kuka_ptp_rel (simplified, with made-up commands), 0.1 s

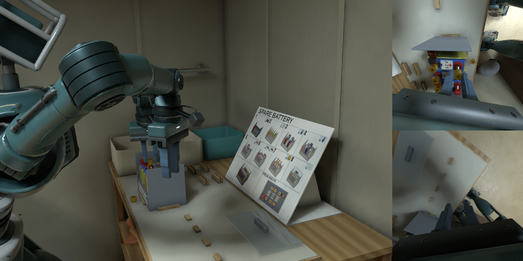R joints 138 50 -125 120 -61 81 104, 366 -209 1000, -2 1 -100, -71 -70 1, 28. L joints 122 19 -114 112 110 -80 159, 380 81 944, 5 21 -98, -97 23 0, 19. Torso joints 324. Base. Camera 158 -999 1289, 32 92 -23, 94 -34 -5

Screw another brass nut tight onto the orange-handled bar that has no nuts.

L: PTP_REL {A1 -0.26, A2 0.04, A3 -0.23, A4 0.11, A5 -0.36, A6 0.25, A7 0.09}
L: GRIP(0.3)
